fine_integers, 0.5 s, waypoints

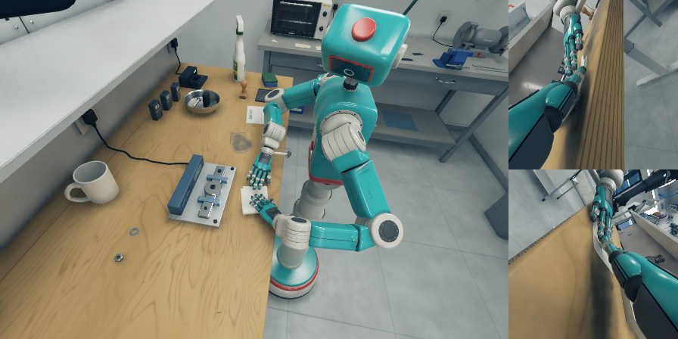R 228 122 963, 15 28 -95, 9 95 29, 19, tips 37 69 49, 18 93 66, 3 101 68, -11 96 64, -27 81 56. L 191 252 952, 27 -18 -94, -54 78 -31, 20, tips 37 -69 49, 18 -95 64, 4 -101 67, -12 -97 63, -26 -81 56. Camera 201 623 1550, 7 -68 -73, -98 -17 6
22810,12245,96333,1696,29710,4326,1885,3680,6853,4914,1779,9347,6566,299,10110,6769,-1124,9587,6403,-2663,8140,5593,19086,25172,95199,-8942,27670,-3828,1958,3658,-6870,4901,1841,-9500,6370,386,-10134,6702,-1188,-9689,6307,-2640,-8091,5602

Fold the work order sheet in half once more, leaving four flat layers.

22786,12176,94781,1690,29700,4330,1875,3663,6876,4969,1776,9400,6374,291,10124,6753,-1206,9544,6454,-2669,8137,5597,18754,26030,95384,-8577,28017,-3961,1695,3588,-6892,4907,1877,-9469,6226,380,-9732,7108,-1181,-9660,6365,-2639,-8079,5617
